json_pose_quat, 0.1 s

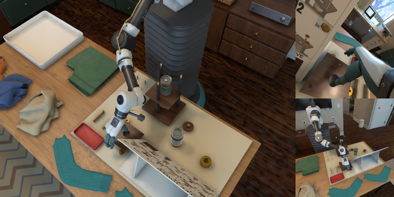R 332 -729 73, 0 0 -100, 18 -98 0, 96, tips 15 -9 124, 24 103 125, 6 105 125, -10 41 66, -22 39 60. Base. Camera 858 -946 1199, -44 35 -83, 65 76 -3
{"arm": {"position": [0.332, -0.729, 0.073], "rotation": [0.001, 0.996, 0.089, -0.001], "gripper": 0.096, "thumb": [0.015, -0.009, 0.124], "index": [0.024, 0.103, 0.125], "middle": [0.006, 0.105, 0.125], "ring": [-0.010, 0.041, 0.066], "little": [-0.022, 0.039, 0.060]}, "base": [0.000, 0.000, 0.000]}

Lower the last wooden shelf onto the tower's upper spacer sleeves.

{"arm": {"gripper": 0.079, "thumb": [0.015, -0.001, 0.124], "index": [0.024, 0.093, 0.125], "middle": [0.006, 0.093, 0.126]}}
